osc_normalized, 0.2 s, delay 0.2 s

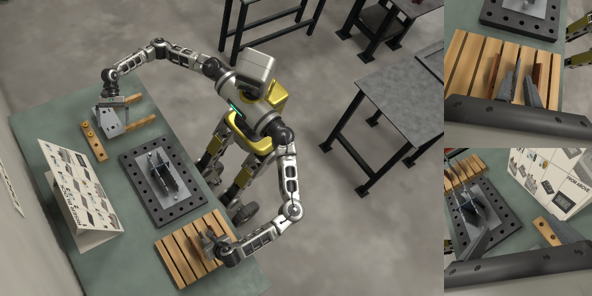R 518 -326 160, 42 65 -64, 84 -54 0, 108. L 489 314 75, -9 -62 -78, -99 13 1, 22. Base. Camera 909 611 1658, -40 -32 -86, -76 63 12

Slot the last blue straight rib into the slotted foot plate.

[0.000, 0.000, 0.000, 0.000, 0.000, 0.000, -0.96, -0.005, -0.021, -0.056, 0.000, 0.000, 0.000, 0.61, 0.000, 0.000, 0.000]
